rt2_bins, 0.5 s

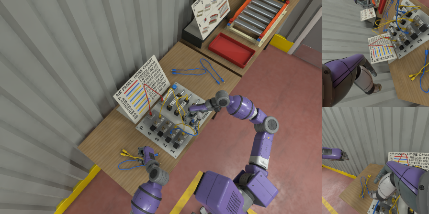R 499 -195 1192, -24 64 -73, 94 35 0, 13, tips 15 27 124, 15 67 125, 7 43 74, -10 40 66. L 558 125 1193, 58 42 -69, -59 81 0, 14, tips 15 -26 124, 15 -67 126, 6 -44 74, -10 -40 66. Base. Camera 259 215 2370, 33 -28 -90, -69 -73 -2

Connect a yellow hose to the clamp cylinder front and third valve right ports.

0 128 128 128 128 128 128 219 128 128 128 128 128 128 128 128 128 128 128 128 128 128 128 128 128 128 218 128 128 128 128 128 128 128 128 128 128 128 128 119 169 120
